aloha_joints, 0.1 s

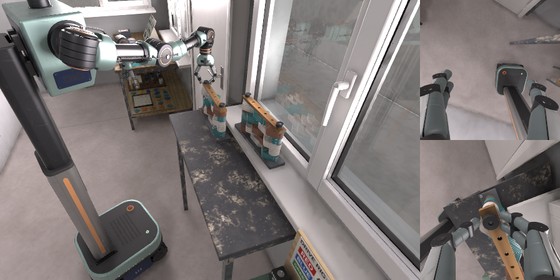R joints 66 -15 28 -6 -94 55, 677 -77 201, 0 0 -100, 74 -67 0, 34, tips 0 -26 146, 12 25 147, -12 25 147. L joints 5 23 112 25 -115 99, 424 327 123, 0 0 -100, 0 -100 0, 126, tips 0 75 145, 12 -74 147, -12 -74 147. Torso joints 892. Base. Camera -112 -1030 782, 51 59 -62, 76 -65 0
[0.085, 0.397, 1.957, 0.440, -2.007, 1.732, 1.00, 0.000, 0.075, 0.145, 0.012, -0.074, 0.147, -0.012, -0.074, 0.147, 1.150, -0.263, 0.487, -0.107, -1.646, 0.966, 0.27, 0.000, -0.026, 0.146, 0.012, 0.025, 0.147, -0.012, 0.025, 0.147, 0.892, 0.000, 0.000, 0.000]

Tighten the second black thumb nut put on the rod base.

[0.085, 0.397, 1.956, 0.440, -2.007, 1.732, 1.00, 0.000, 0.075, 0.145, 0.012, -0.074, 0.147, -0.012, -0.074, 0.147, 1.150, -0.263, 0.485, -0.109, -1.645, 0.490, 0.27, 0.000, -0.026, 0.146, 0.012, 0.026, 0.147, -0.012, 0.025, 0.147, 0.892, 0.000, 0.000, 0.000]
